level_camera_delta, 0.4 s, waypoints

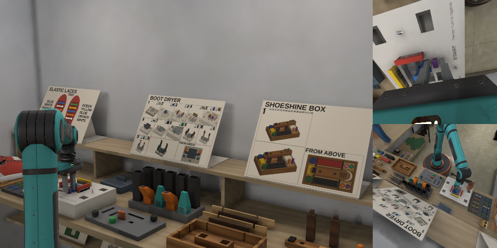R -490 597 1642, 0 100 0, -56 0 -83, 26. Camera 1461, 0 19 98, 100 0 0

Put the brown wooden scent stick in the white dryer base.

R500492500500500500504
